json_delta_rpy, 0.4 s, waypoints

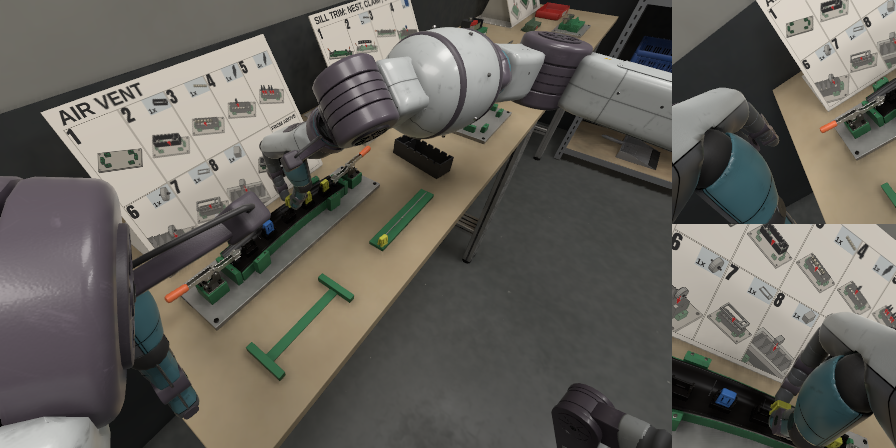R 754 241 92, 7 1 -100, 100 3 7, 0, tips 21 44 152, 24 70 154, 9 55 79. L 580 531 183, 0 0 -100, -99 -17 0, 83, tips 21 14 152, 22 -126 154, 9 -54 93. Camera 353 483 493, 52 -46 -72, -66 -75 0

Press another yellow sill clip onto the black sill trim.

{"right": {"position": {"x": 4.6, "y": 6.7, "z": -5.3}, "rotation": {"roll": 0.4, "pitch": -0.3, "yaw": 0.3}, "thumb": {"thumb_x": 1.6, "thumb_y": 12.8, "thumb_z": -3.9}, "index": {"index_x": 2.2, "index_y": -12.0, "index_z": -4.4}, "middle": {"middle_x": 0.0, "middle_y": 0.0, "middle_z": -0.1}}, "left": {"position": {"x": -0.1, "y": -0.2, "z": 0.4}, "rotation": {"roll": -0.1, "pitch": 0.0, "yaw": 0.0}, "thumb": {"thumb_x": 0.1, "thumb_y": -0.2, "thumb_z": 0.3}, "index": {"index_x": -0.2, "index_y": -2.8, "index_z": -1.1}, "middle": {"middle_x": 0.0, "middle_y": 0.0, "middle_z": -0.3}}}
